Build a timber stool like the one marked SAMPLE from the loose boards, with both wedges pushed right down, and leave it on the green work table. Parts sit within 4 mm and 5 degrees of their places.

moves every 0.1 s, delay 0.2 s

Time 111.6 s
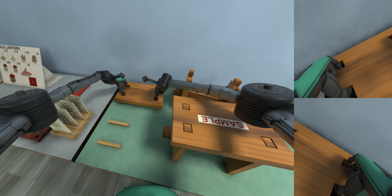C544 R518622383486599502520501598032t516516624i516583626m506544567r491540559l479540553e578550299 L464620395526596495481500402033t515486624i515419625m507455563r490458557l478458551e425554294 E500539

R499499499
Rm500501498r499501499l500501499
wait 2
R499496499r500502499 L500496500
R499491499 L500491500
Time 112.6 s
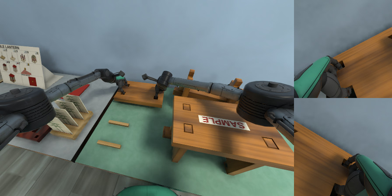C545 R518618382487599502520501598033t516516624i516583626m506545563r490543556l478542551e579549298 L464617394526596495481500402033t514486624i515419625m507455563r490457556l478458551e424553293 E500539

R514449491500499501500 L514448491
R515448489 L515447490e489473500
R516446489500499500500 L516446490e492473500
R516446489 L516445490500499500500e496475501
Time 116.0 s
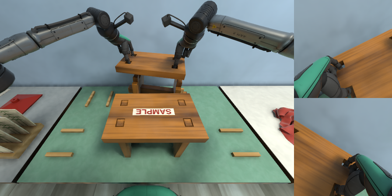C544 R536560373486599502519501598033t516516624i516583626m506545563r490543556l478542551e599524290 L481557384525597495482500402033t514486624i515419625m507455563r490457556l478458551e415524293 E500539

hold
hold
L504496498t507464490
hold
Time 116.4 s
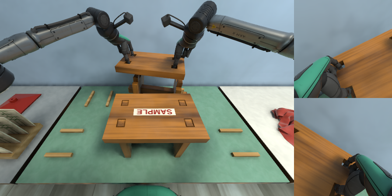C544 R536559373487599502518501598033t517516624i516583626m506545563r490543556l478542551e602524289 L481558384526596495483500402033t514486624i515419625m507455563r490457556l478458551e418524292 E500539

hold
R505497495 L504498494
R513500491500499500500 L512500489501499500500
R518505489501498500500 L517504486501498500500
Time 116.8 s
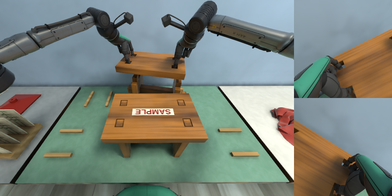C544 R536559373486599502519501598033t517516624i516583626m506545563r490543556l478542551e601524289 L481558384526596495482500402034t514486624i515419625m507455563r490457556l478458551e417524293 E500539

R517509489 L517508487
R511510493500499500500 L510510491
R503508497 L503508496
R499503499 L499503499
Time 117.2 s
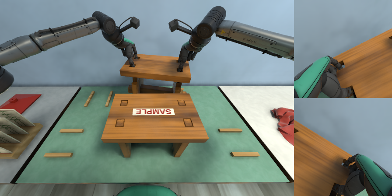C544 R543563369486599502517500599033t517516624i516583626m506545563r490543556l478542551e608527285 L488562380526597496484500401034t515486624i515419625m507455563r490457556l478458551e416526293 E500539

hold
L500496498500499500500
R500496497
hold
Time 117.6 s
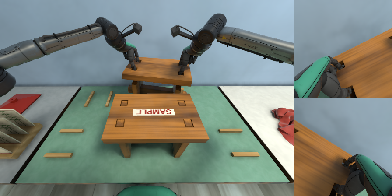C545 R544566369487599502517501599033t517516624i516583626m506545563r490543556l478542551e608527284 L489564379526596496484500401034t515486624i515419625m507455563r490457556l478458551e416526292 E500539

hold
hold
R500497498 L499498499
R500499498 L500499499
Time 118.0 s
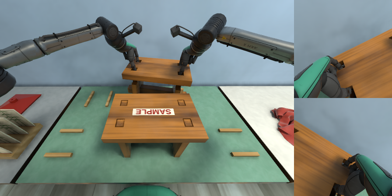C544 R544566369487599502517501599033t517516624i516583626m506545563r490543556l478542551e608527284 L488564379526596496484500401034t514486624i515419625m507455563r490457556l478458551e416526292 E500539

R501501498 L501501499
R501503498 L501502498
R500504498 L501504498
R500504498 L500504499
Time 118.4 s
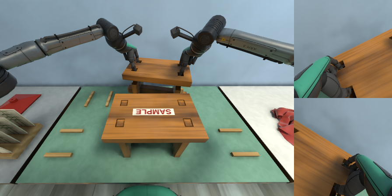C544 R544567369486599502517501599033t517516624i516583626m506545563r490543556l478542551e608528284 L489565380526596496484500401034t514486624i515419625m507455563r490457556l478458551e416527293 E500539

R500504498 L500504499
R500504498 L500504498
R500502499 L500502498
R499500499 L499501498
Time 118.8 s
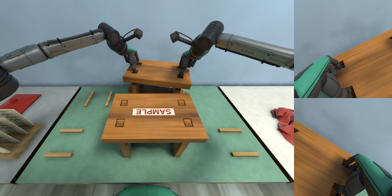C544 R544570369486599501517501599033t517516624i516583626m506545563r490543556l478542551e609529284 L489569380526596496484500401034t514486624i515419625m507455563r490457556l478458551e416528293 E500539

R499498498
hold
hold
R500497498t503532491i502467492 L500499498501500500500t506467492i503533492
Rt502524495i501475496 Lt506475495i502525495l500500499
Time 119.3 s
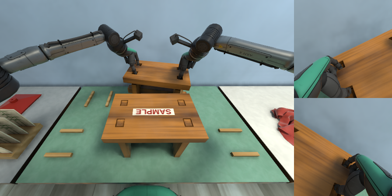C544 R544572369486599502517501599033t517516624i516583626m506545563r490543556l478542551e609530284 L489569380526596496484500401033t515486624i515419625m507455563r490457556l478458551e416529293 E500539

R500496498t501518497i500481497 Lt505481497i501520497
Rt501514498i500485498 L499498497t505485498i501516498
R501496498t501512499i500488499 Lt505488499i501513499
Rt501510499i500490499 Lt505491499i501512499
Rt501509499i500492499 Lt504493499i500510499
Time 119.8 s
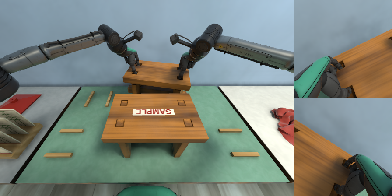C544 R544572369486599501516501599034t516515625i515583625m506545563r490543556l478542551e609530284 L489569379526596496484500401034t515486624i514418625m507455563r490457556l478458550e416529293 E500539

Rt500508499i500493500 Lt502494499i500510499l501500501
Rt500507499m500500501r500499501l500500501 L500498498t501494500i500509500m500500501r500500501
R500502498t499504500i501495500m500500502r500499502l500499501 Lt497497500i501505500m500500503r500501502l501501502
Rt499503500m500500502l501499502 L500502500t498497500i501503500m500501504r500501503l501501503
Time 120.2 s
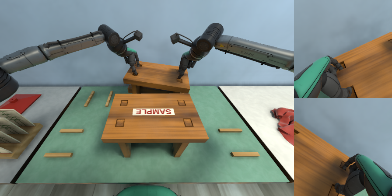C544 R544571369486599502516500599024t517522624i515577625m506545563r490543556l478542551e609529284 L489569379526596496484501401027t518482624i514424625m507455563r490457556l478458551e416529293 E500539

R500502500t499501500i500496500m500499510r500498509l501498508 Li501503500r500501503
R500501500t499502500i500496500 L500502500t499498500i500504500m499501509r500502508l500502507
R500501500t499502500l500499505 Lt499497500i499504500
R500501500t500503500i500496500 L500502499t499497500
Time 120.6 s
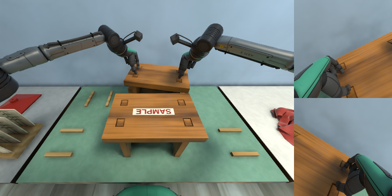C544 R544571369486599502516500599019t516524624i515572625m507543570r490541562l479540557e609530284 L489569379526596497484501401022t516479624i516429625m507456567r490459560l479459554e415529293 E500539

R500501499t500503500 Lt500497500i500505500
Rt500503500i500496500 Lt500501500
R500500500t500503500i500496500 L500503500i500506500
Rt500503500i500496500 Li500506500
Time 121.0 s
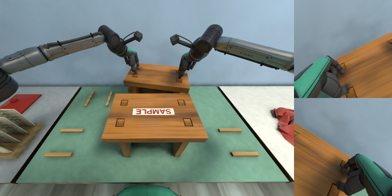C544 R544572369486599502516500599014t515527624i515568625m506543574r490540566l479539560e609530284 L489569379526596497485501401019t515477624i515430626m506457574r490460566l478461560e415529293 E500539

Rt500503500i500496500 Li500506500
Rt500503500i500496500 Li500508499
Rt500503500i500496500 Li501509499
R500501501t499504500i500496500 Li501508499
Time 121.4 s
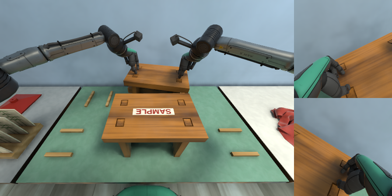C544 R544572369486599502516501599009t515530624i516564625m507543574r490540566l479539560e609530284 L489569380526596498485502401019t515479624i515432626m506457574r490460566l478461560e415529293 E500539

R501501502i500496500 L500503499i501506500
R501501502t500504500i501496500 Li500506500
Rt500505500i501495500 Li500506500
Rt500505500i501495500 Li501508499
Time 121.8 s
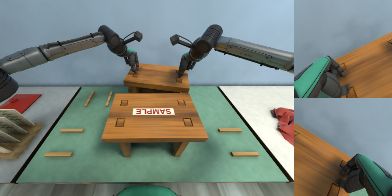C544 R544572369486599502516500599003t515533624i516559625m506544574r490540566l479539560e609530285 L489569380526596497485502401015t515479624i516440626m506457574r490460566l478461560e415529293 E500539

Rt500505500i500495500 Lt500497500i501506498
Rt500506500i500496500 Lt500494500i501507498m500500498r500499498l501500498
Rt500506500 Lm501500497r500500497
Rt500503499i500499499
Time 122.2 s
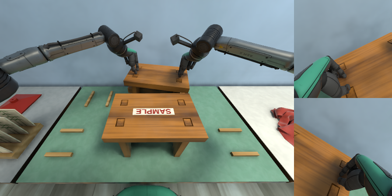C544 R544572369486599502516501599000t515537625i517553626m506544574r490540566l479539560e609530285 L489569380526596497485502401011t515478624i516446626m506457574r490460566l478461560e415529293 E500539

R500500501t499493500i499508501 L500499500t500502500i499492501m500500499r500500499
R500496501t499477500i498523502 L500496501t500512500i498475502m500500502r500500502l500500501
R500489500t500468500i498534501 L500490501t500519500i498465501l500500502e501492500
R502482499t500473499i499531499 L499483500t500517500i499472499m500500502r500500502
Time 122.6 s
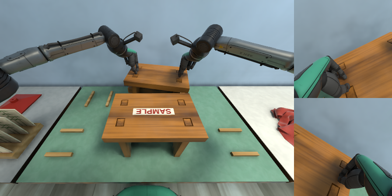C544 R544572370486599502516501599000t515538625i517551626m506544574r490540566l479539560e609530285 L489570379526596497484501401008t515476624i517448625m507457572r490460563l479461558e415529293 E500539

R505475499i500517497 L495474499i500484499
R509470499t500494499i500508498 L490469499i500494499
R513467499 L486466500
R515467500 L486468500
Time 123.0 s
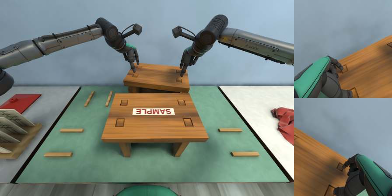C544 R545565369486599502516500599044t515506625i515586626m506544574r490540566l479539560e609527284 L488563379526596497484501401045t515495624i515413626m506457574r490460566l479461559e415525292 E500539

R512474500 L489474501
R508483500 L493483500
R504492500 L496491500
hold
